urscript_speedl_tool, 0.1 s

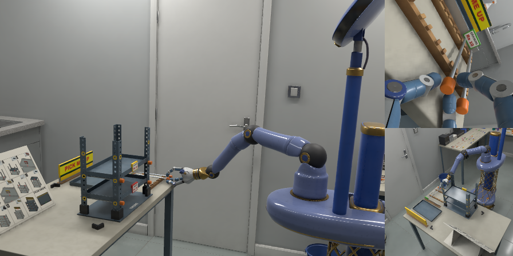R -101 715 2118, -91 28 30, 13 -48 87, 23, tips 0 -19 147, 17 10 147, -16 10 147. Base. Camera 738, 1 20 98, 100 -3 0

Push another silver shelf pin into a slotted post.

speedl(in_tool([0.000, 0.000, 0.000, 0.00, 0.00, 0.00]), a=5)
rq_move(232)
set_thumb([0.000, 0.000, 0.000])
set_index([0.000, 0.000, 0.000])
set_middle([0.012, -0.002, 0.000])
set_base([0.000, 0.000, 0.00])
